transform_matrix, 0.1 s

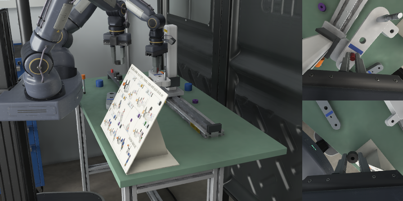R 353 1 262, 0 0 -100, 94 -34 0, 28. L 525 136 185, 0 1 -100, -66 -75 -1, 12. Base. Camera 471 -1604 664, 1 94 -34, 100 -2 -2
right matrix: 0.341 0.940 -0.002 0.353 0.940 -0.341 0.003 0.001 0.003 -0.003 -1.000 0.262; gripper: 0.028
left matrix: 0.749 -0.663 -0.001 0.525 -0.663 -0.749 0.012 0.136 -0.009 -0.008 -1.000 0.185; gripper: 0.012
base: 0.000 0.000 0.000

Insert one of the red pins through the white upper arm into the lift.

right matrix: 0.341 0.940 -0.002 0.353 0.940 -0.341 0.003 0.002 0.002 -0.003 -1.000 0.262; gripper: 0.017
left matrix: 0.749 -0.663 -0.001 0.525 -0.663 -0.749 0.011 0.136 -0.008 -0.008 -1.000 0.179; gripper: 0.007
